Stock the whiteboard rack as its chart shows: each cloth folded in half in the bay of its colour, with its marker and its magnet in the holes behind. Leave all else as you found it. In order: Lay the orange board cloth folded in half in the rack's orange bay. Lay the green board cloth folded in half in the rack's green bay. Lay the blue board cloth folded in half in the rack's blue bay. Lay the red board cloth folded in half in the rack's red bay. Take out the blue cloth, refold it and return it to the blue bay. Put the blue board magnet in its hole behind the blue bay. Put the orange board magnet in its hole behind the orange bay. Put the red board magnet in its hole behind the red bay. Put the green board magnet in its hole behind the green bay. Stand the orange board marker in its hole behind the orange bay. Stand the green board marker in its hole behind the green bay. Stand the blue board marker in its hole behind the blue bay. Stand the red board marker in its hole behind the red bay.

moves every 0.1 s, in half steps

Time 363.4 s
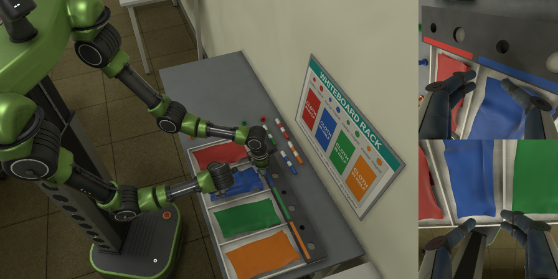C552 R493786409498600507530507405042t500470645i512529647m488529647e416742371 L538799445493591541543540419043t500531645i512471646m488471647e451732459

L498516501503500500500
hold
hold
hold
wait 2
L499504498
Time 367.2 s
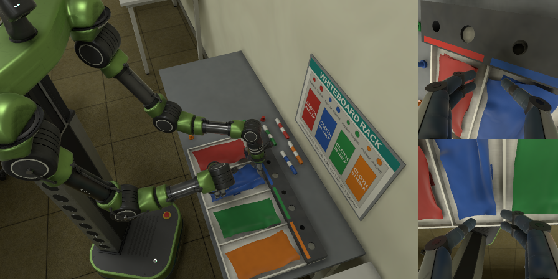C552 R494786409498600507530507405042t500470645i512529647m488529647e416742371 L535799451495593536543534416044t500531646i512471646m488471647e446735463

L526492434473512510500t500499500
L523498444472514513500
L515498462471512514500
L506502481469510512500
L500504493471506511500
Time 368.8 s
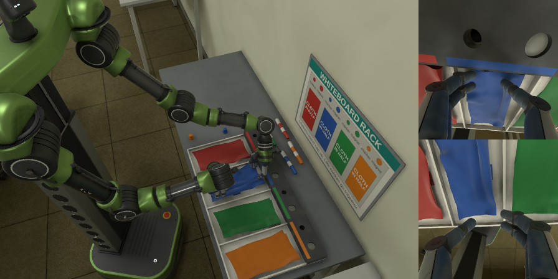C552 R493786409498600507530507405042t500470645i512529647m488529647e416742371 L539802439480598495529502404042t500530646i512471646m488471647e461725466

L496512501
L496516501497500502500
L497516500
L496512501
L496508501
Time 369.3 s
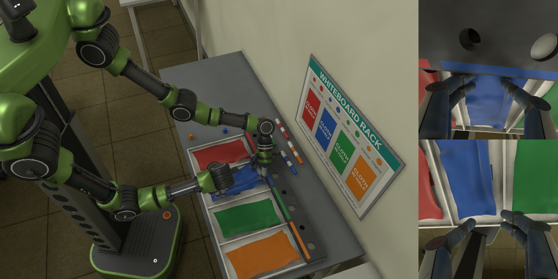C552 R494786409498600507530507405042t500470645i512529647m488529647e416742371 L538805439479598494529500404042t500530646i512471646m488471647e463723467

hold
hold
L497502500
Li500500501
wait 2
Lt500508500i500491501m500492500
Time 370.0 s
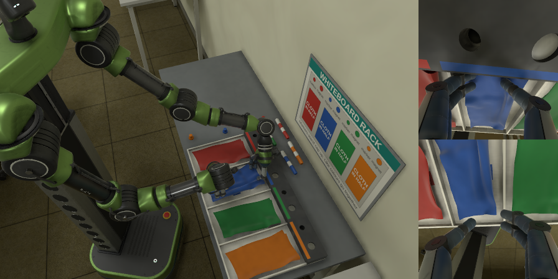C552 R493786409498600507530507405042t500470645i512529647m488529647e416742371 L538806439479598494529501404043t500530646i512471646m488471647e464723467

L498502497t500512500i500485501m500488500
Li500483500
L498502497i500484500
Li500487500
L496502498
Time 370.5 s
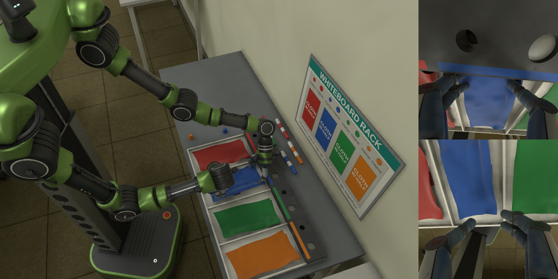C552 R494786409498600507530507405042t500470645i512529647m488529647e416742371 L539806438479598494529501404068t500542646i512454646m488460647e464722466

hold
Li500498500
Lt500496499i500502500m500503500
Lt500491498i500508500m500507499
Lt500486498i500512500m500511499
Lt500490499
Li500509500m500506500
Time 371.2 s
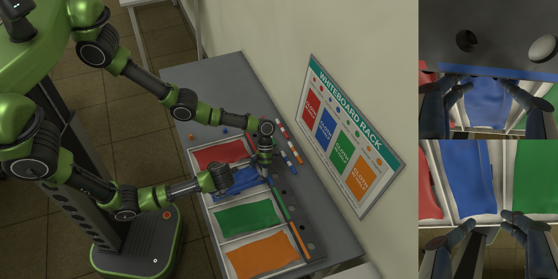C552 R493786409498600507530507405042t500470645i512529647m488529647e416742371 L539806438479598494529501404052t500531644i512458646m488467646e464722466

Li500507500m500504500
hold
Lt500500501
Li500502501
L494496499t500501501i500501501m500500501
L494488499
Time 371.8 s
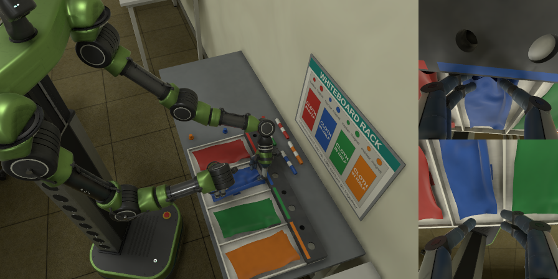C552 R493786409498600507530507405042t500470645i512529647m488529647e416742371 L539806438479598494529501404043t500529645i512465646m488472646e464722466

L494474499500500497500
L493454498501500494500
L490442497503502488500t500509500i500497500m500491500
L486440495505500484500t500513500i500493500m500487500
L485442496506500481500
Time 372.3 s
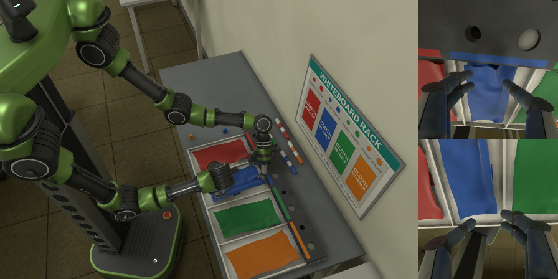C552 R494786409498600507530507405042t500470645i512529647m488529647e416742371 L538797438485599496529500404054t500536645i512464647m488466647e456729466

L483444497507500480500
L483448500506500478500
L483454500506500481500
L483460500506500481500
L486466501505500484500
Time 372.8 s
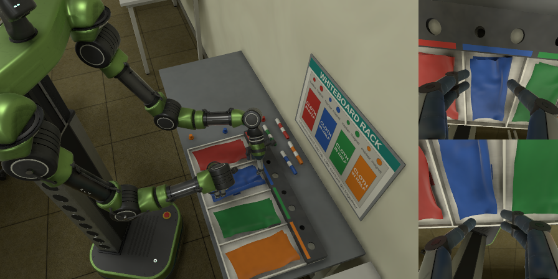C552 R493786409498600507530507405042t500470645i512529647m488529647e416742371 L535787438499600500529500404066t500542645i512459647m488459647e445736466

L486472501504500485500
L490480503503500488500
L491486501
L496492501502500496500
hold
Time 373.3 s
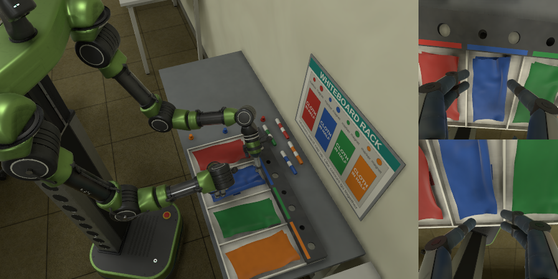C552 R493786409498600507530507405042t500470645i512529647m488529647e416742371 L534783438507600502529500404066t500542645i512459647m488459647e440739467

hold
hold
R495498506t500501500i500499500m500499500 L494500512t500492500i500508500m500508500
R492498516t500508499i500494499m500494499 L490500527497498500500t500488500i500512500m500512500
R485500533t500503500i500497500m500497500 L482502553496496501500t500488500i500512500m500512500
R478500551t500508498i500493499m500493499 L475504575496494501500t500498500i500502500m500502500
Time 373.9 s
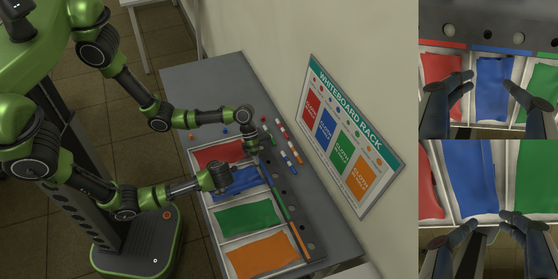C552 R493786410498600507530507405036t500473645i512527646m488526646e416742371 L533783441507600502530500405050t500534645i512467647m488467647e438740468

R470502571497500500500t500499500i500500501m500500501 L469506594494492502500t500488497i500509498m500509498
R465502585t500498501 L465510605493492500500t500498500i500502500m500502500
R462504597497498500500i500502500 L462510611493492500500t500488497i500510498m500510498
R458506602i500501500m500501500 L462510617494492502500t500501502i500501501m500501501
R457506608499498498500 L461508620494492502500t500493499i500506499m500506499
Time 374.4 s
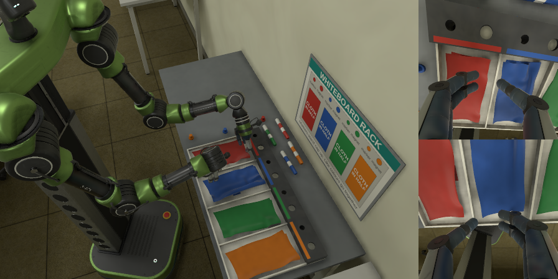C552 R486787429498600505531505405035t500473646i512526647m488525647e413742377 L526785464507600497535495407029t500523644i512477646m488476646e430743475

R457506611499500498500 L462506621494490502500t500504502i500498501m500498501
R460504611499500498500 L464508620494490502500
R458504609499498498500 L466508619493490500500
R458504609499498498500 L466510616493492500500
R458506609 L465510615494492502500i500499500
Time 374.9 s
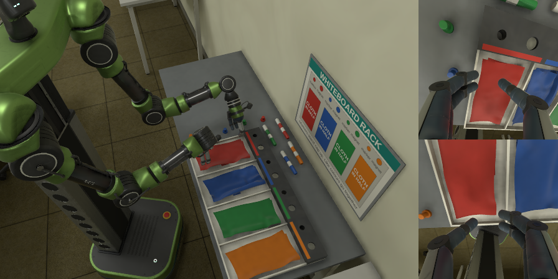C552 R478788452499600503532503405035t500473646i512526647m488525647e413741385 L519787489507599492542490410034t500526646i512475646m488475647e426744482

R458508609499500498500 L465508612494492502500
R456512606 L466506609494492502500
R458512602499498498500 L466504606494492502500
R460514598 L465504602494492502500
R465516595 L467502591494492502500
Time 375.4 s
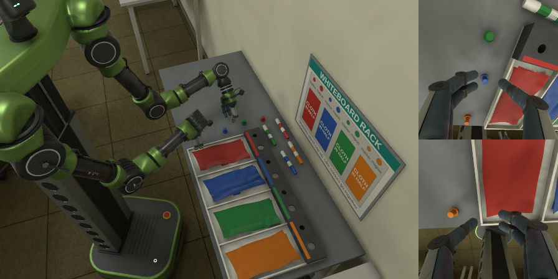C552 R469791474499600501533501406035t500473646i512526647m488525647e415737396 L512789512506599487547486413035t500526646i512474646m488475647e426743489

R466522589500500500500 L470502581496494501500
R467526581 L476500569497494500500
R470526571499500498500 L480502557498496501500
R475522558 L486500542498496501500
R480518547 L491500529
